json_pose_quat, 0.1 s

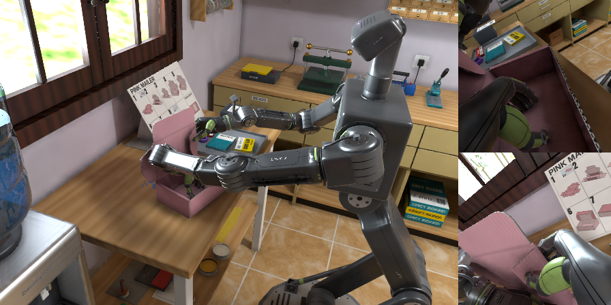R 580 -73 992, 33 88 -34, 94 -35 0, 15, tips 15 33 123, 21 62 125, 4 63 125, -13 60 122, -27 61 109. L 522 26 839, -27 0 -96, 17 99 -5, 47, tips 15 -15 124, 21 -79 125, 4 -75 125, -12 -81 121, -27 -82 109. Base. Camera 141 1022 1644, 22 -83 -52, -96 -29 5
{"right": {"position": [0.580, -0.073, 0.992], "rotation": [0.326, -0.673, -0.466, -0.473], "gripper": 0.015, "thumb": [0.015, 0.033, 0.123], "index": [0.021, 0.062, 0.125], "middle": [0.004, 0.063, 0.125], "ring": [-0.013, 0.060, 0.122], "little": [-0.027, 0.061, 0.109]}, "left": {"position": [0.522, 0.026, 0.839], "rotation": [0.134, -0.086, -0.987, 0.012], "gripper": 0.047, "thumb": [0.015, -0.015, 0.124], "index": [0.021, -0.079, 0.125], "middle": [0.004, -0.075, 0.125], "ring": [-0.012, -0.081, 0.121], "little": [-0.027, -0.082, 0.109]}, "base": [0.000, 0.000, 0.000]}

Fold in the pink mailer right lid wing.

{"right": {"position": [0.582, -0.073, 0.991], "rotation": [0.327, -0.674, -0.465, -0.472], "gripper": 0.004, "thumb": [0.016, 0.043, 0.120], "index": [0.021, 0.057, 0.123], "middle": [0.004, 0.060, 0.124], "ring": [-0.013, 0.059, 0.122], "little": [-0.027, 0.060, 0.109]}, "left": {"position": [0.517, 0.028, 0.827], "rotation": [0.145, -0.084, -0.986, -0.005], "gripper": 0.049, "thumb": [0.015, -0.014, 0.125], "middle": [0.004, -0.079, 0.126], "ring": [-0.016, -0.093, 0.123], "little": [-0.027, -0.083, 0.109]}}
